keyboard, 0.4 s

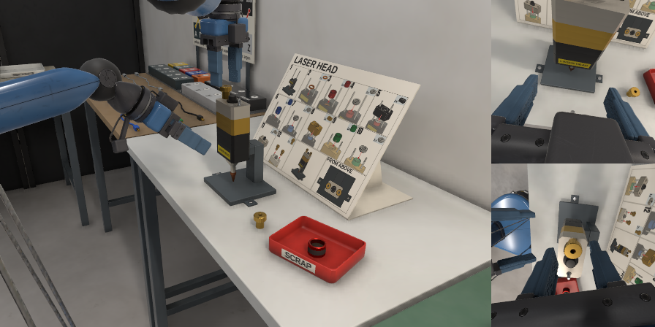R -42 198 903, 0 100 0, 68 0 73, 45. L -110 310 829, 67 64 38, 49 0 -87, 94. Base. Camera 453, 0 40 91, 100 0 0

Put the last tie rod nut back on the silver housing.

R> d40 r8 s42 q21
